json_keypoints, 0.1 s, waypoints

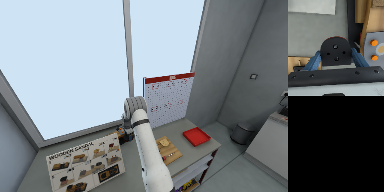R 648 -25 120, 1 1 -100, 98 18 1, 76. Base. Camera 6 111 843, 82 -38 -43, -42 -91 0
{"arm": {"points": [647.0, -25.5, 240.3, 601.1, -33.4, 119.9, 695.2, -16.3, 120.8]}, "base": [0.0, 0.0, 0.000]}

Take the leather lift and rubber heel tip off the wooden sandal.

{"arm": {"points": [621.2, -42.3, 167.0, 579.6, -49.6, 46.8, 663.9, -34.3, 47.2]}, "base": [-1.0, 0.0, 0.000]}
